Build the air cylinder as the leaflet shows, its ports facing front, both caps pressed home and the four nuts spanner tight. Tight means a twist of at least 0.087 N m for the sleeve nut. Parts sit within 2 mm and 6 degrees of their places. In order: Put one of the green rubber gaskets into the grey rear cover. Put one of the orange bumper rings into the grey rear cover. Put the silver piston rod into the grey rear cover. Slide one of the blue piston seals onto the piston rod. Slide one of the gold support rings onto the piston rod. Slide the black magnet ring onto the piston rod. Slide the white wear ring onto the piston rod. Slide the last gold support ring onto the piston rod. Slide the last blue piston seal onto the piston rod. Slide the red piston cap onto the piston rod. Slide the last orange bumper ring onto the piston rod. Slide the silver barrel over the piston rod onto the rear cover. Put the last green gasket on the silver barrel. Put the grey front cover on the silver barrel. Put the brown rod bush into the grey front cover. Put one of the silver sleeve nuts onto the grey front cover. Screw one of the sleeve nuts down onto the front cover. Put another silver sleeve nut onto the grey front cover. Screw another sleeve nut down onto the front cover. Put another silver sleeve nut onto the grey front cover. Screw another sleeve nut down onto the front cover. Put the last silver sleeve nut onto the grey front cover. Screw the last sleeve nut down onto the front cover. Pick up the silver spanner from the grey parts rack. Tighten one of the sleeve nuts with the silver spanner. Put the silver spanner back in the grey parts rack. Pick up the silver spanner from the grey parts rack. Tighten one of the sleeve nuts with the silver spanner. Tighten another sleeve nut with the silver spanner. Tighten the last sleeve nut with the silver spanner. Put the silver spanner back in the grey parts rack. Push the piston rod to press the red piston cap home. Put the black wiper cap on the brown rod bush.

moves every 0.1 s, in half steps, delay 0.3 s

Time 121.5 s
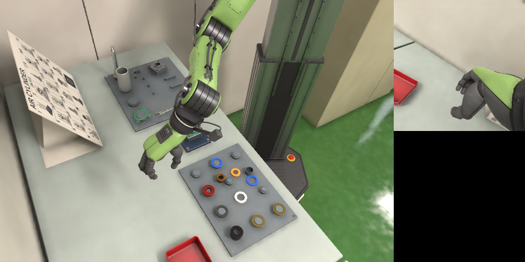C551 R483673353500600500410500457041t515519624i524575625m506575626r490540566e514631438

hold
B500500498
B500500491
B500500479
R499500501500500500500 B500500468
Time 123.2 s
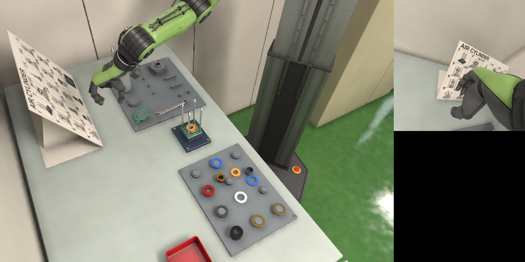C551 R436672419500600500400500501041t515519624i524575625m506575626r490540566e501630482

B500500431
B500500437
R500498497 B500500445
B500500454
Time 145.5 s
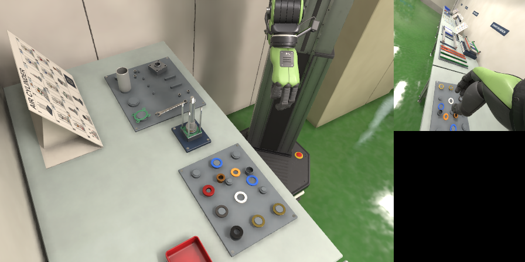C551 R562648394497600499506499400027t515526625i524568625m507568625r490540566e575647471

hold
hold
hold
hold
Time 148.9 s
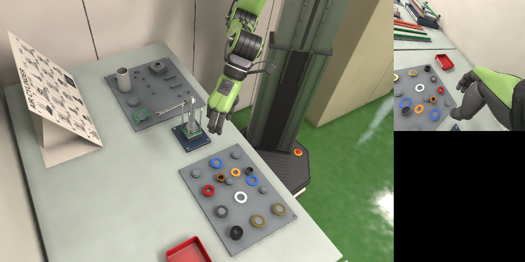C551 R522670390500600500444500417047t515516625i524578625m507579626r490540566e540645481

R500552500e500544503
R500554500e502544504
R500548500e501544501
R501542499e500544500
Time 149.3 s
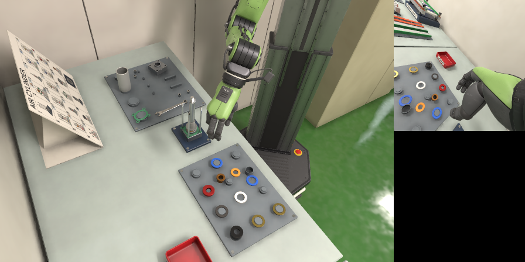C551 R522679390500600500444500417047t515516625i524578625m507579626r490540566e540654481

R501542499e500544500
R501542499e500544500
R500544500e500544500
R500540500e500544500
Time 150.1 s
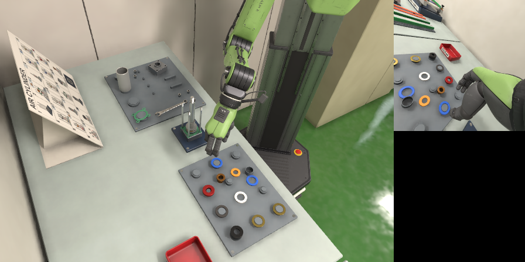C551 R522697390500600500444500417047t515516625i524578625m507579626r490540566e540672481

R500542500e500544500
R500542500e500544500
R500542500e500544500
R500542500e500544500
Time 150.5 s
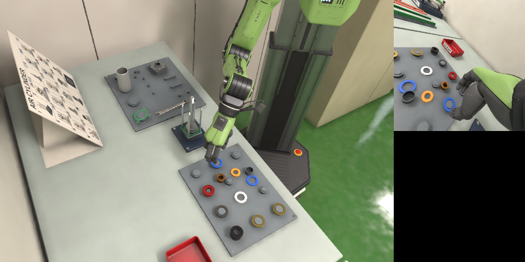C551 R522707391500600500444500417047t515516625i524578625m507579626r490540566e540681481

R501536499e500542497
R501526499e498538496
R500514500e499522499
hold
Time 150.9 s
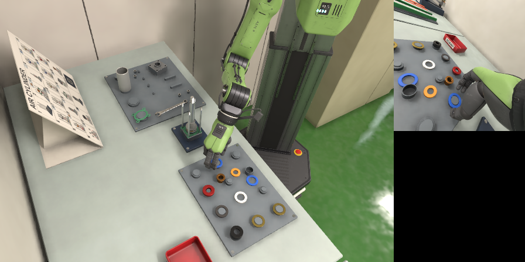C551 R522715390500600500444500417047t515516625i524578625m507579626r490540566e540690481

hold
hold
hold
hold
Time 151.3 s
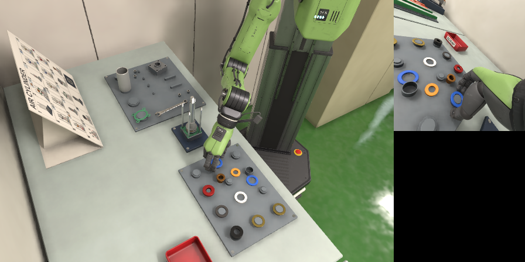C551 R522717390500600500444500417047t515516625i524578625m507579626r490540566e540693480

R500502500
R500504500
hold
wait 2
Rt500506500i500495500m499495500
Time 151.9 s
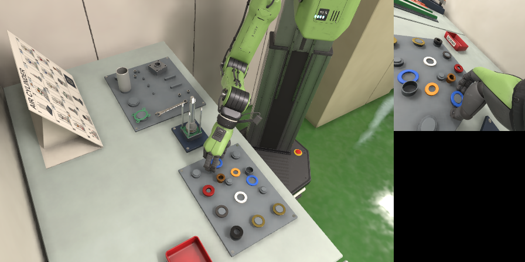C551 R522718390500600500444500417047t515516625i524578625m507579626r490540566e540693481

hold
Rt500506500i500495500m500495500
Rt500505500i500496500m500495500
Rt500501500i500499501m500498500
Rt500503499i500499500r500501499
Rm500499499r500501498
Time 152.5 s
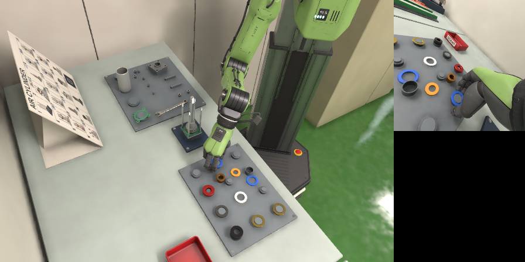C551 R522718390500600500444500417036t515522625i524573625m506573626r490540566e540693481

Rt500505499i500497499m500497499r500500497
Rr500500497
hold
hold
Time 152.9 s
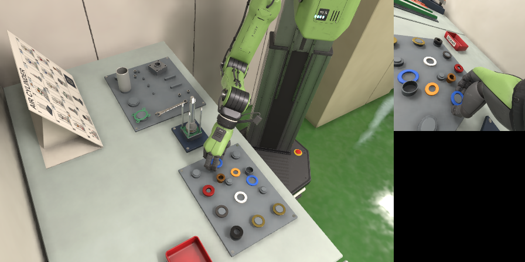C551 R522718390500600500444500417034t515523624i524572625m506572625r490541564e540693481

hold
R500492500
R500480500e500484500
R500468500e500468500
R501458501e500458500
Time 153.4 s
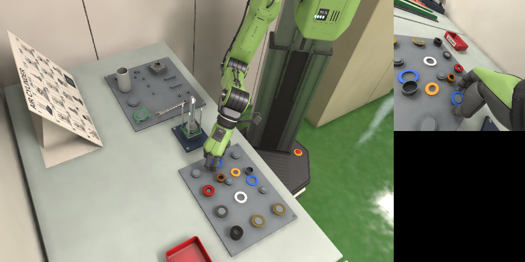C551 R522718391500600500444500417034t515523624i524571625m506572625r490541562e540693480

R501450501e499456499
R500444500e498454496
R499450499e499454499
R500452500e500454500
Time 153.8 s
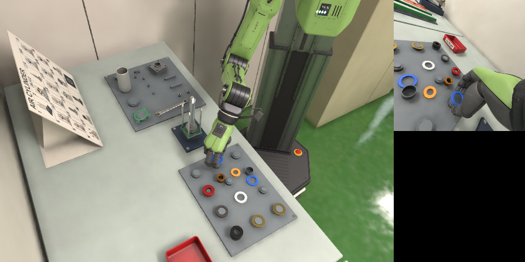C551 R522710391500600500444500417034t515523624i524571625m506572625r490541562e540685480

R500454500e500454500
R500454500e500456500
R500456500e500456500
R500456500e500456500
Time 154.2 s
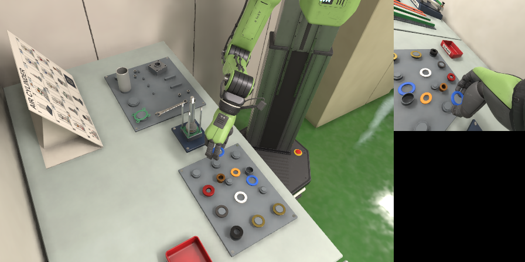C551 R522699390500600500444500417034t515523624i524571625m506572625r490541562e540675480

R500456500e500456500
R500454500e500456500
R500454500e500456500
R500454500e500456500
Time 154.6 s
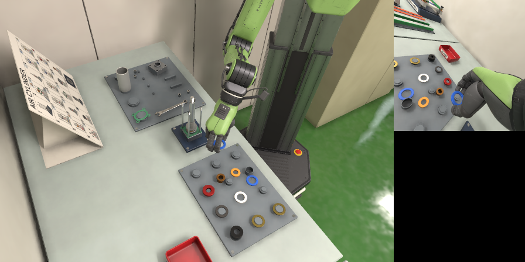C551 R522690390500600500444500417034t515523624i524571625m506572625r490541562e540666480

R500454500e500456500
R500456500e499456501
R500456500e499456501
R500462500e500456503
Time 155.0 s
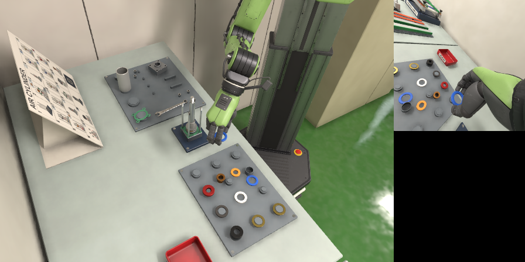C551 R522680390500600500444500417034t515523624i524571625m506572625r490541562e540656480

R500470500e502460504
R500482500e502474504
hold
hold
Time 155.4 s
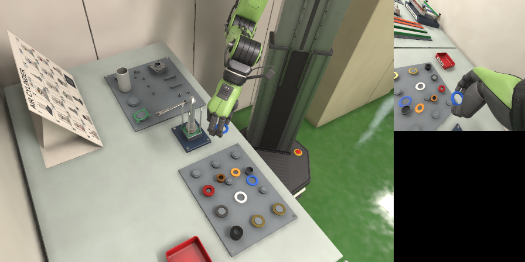C551 R522672390500600500444500417034t515523624i524571625m506572625r490541562e540649480

R492498512500504500500
R483498525499508501500
R473498543500514503500
R465496554501520501500
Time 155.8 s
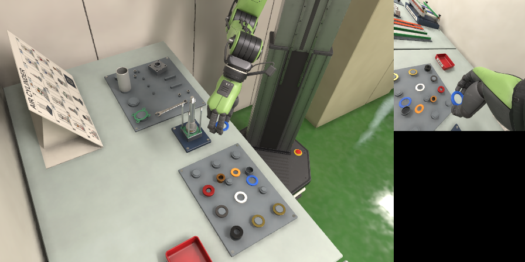C551 R522670390500600500444500417034t515523624i524571625m506572625r490541562e540646481

R458498562501526501500
R455500565501530501500
R458500562501532501500
R462498554500532500500t501505499m500497499
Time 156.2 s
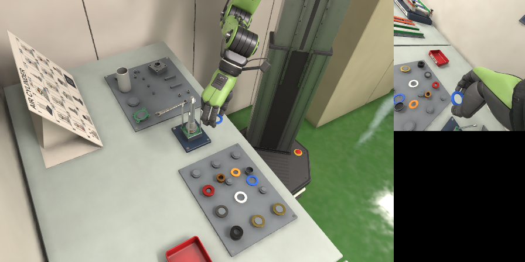C551 R517670398499600500436499423034t515523624i524571625m506572625r490541562e535645487

R466498550500532500500
R469498547500530500500
R470498543501530501500
R474498538501528501500
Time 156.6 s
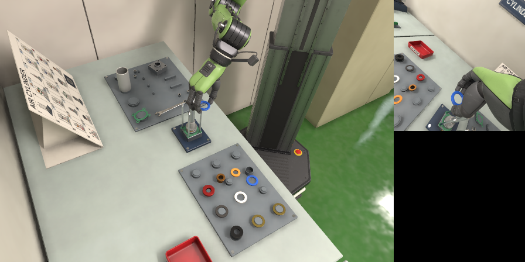C551 R508670412499600500419499442034t515523624i524571625m506572625r490541562e524640499

R482498526501522501500
R487500518501514501500
R493500510501508501500
hold
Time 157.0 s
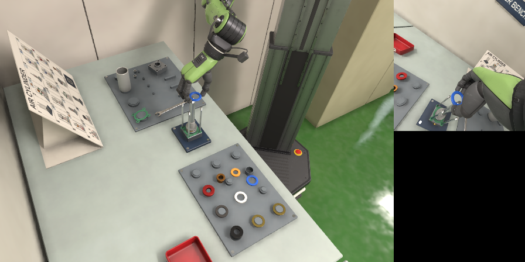C551 R502670421499600501409499460034t515523624i524571625m506572625r490541562e519636504

hold
hold
R500506497500496500500
R500516497499492501500
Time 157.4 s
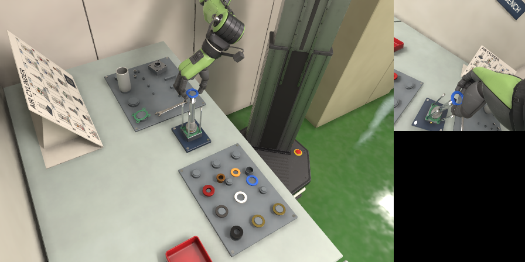C551 R501670423499600501407499464034t515523624i524571625m506572625r490541562e519636504

R500528500499486501500
R500536500499484501500
R500542500497482500500
R500546500500482500500
R501546501500482500500
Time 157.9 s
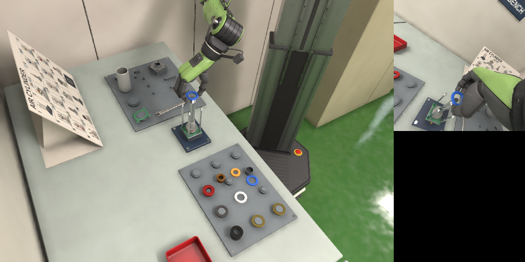C551 R500674422498600501409499458034t515523624i524571625m506572625r490541562e519636507

R501540499500484500500
R501532501500488500500
R501522501500492500500
R500512500
